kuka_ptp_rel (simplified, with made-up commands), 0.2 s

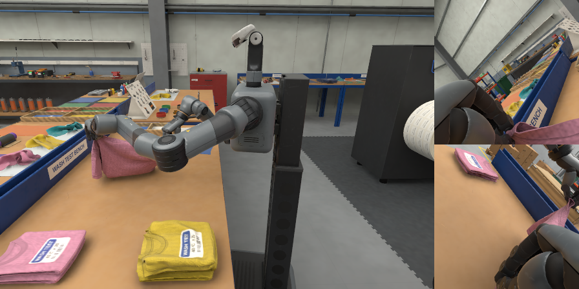R joints 16 27 -36 142 27 -92 19, 423 -26 156, 5 4 -100, 72 69 6, 0, tips 19 48 121, 24 55 125, 6 49 121, -14 43 56. L joints 51 61 -48 100 70 -24 7, 710 122 229, 41 -36 -84, -63 56 -54, 0, tips 16 -47 120, 24 -57 125, 6 -51 123, -13 -49 121. Torso joints 650. Base. Camera 29 1125 606, 14 -93 -35, -99 -15 1

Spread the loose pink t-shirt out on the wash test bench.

R: PTP_REL {A1 -0.78, A2 -0.45, A3 -4.07, A4 -1.16, A5 -3.48, A6 2.03, A7 1.05}
L: PTP_REL {A1 -1.00, A2 2.21, A3 -0.58, A4 0.14, A5 6.88, A6 0.36, A7 -6.73}
